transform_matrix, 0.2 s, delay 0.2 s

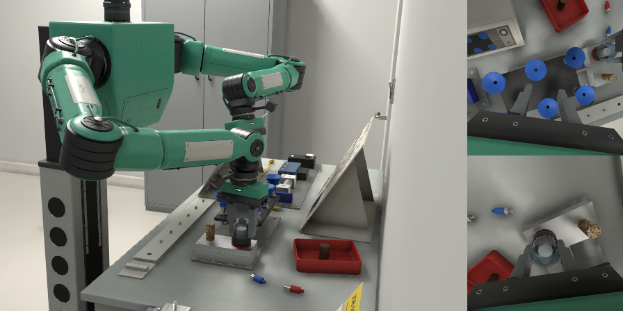R 521 -194 81, 0 1 -100, -99 15 0, 42. L 464 6 185, 26 -15 -95, -36 -93 5, 44. Base. Camera 935 -1285 575, -36 90 -26, 92 38 3
right matrix: -0.146 -0.989 0.003 0.521 -0.989 0.146 0.007 -0.194 -0.008 -0.002 -1.000 0.081; gripper: 0.042
left matrix: 0.896 -0.358 0.264 0.464 -0.328 -0.932 -0.151 0.006 0.300 0.049 -0.953 0.185; gripper: 0.044
base: 0.000 0.000 0.000

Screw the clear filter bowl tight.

right matrix: -0.156 -0.988 -0.006 0.522 -0.988 0.156 0.004 -0.195 -0.003 0.006 -1.000 0.082; gripper: 0.057
left matrix: 0.896 -0.358 0.264 0.465 -0.328 -0.932 -0.151 0.006 0.300 0.048 -0.953 0.185
